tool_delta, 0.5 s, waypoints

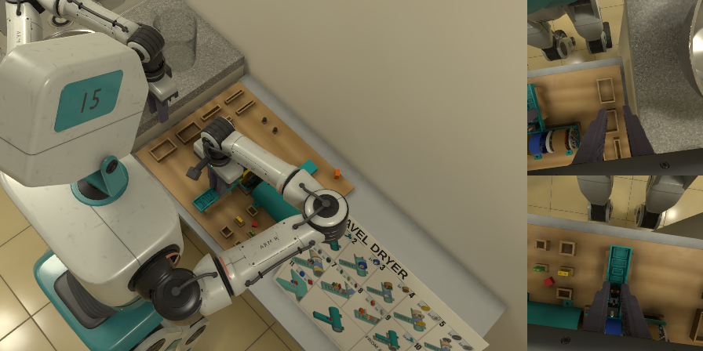R -28 1221 595, -1 100 -1, -68 0 73, 19. L -185 1123 754, 0 100 0, -69 0 73, 28. Base. Camera 1279, 7 89 46, 100 -7 0

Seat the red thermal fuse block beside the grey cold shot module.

R500500500500500500519 L500500500 B500500500
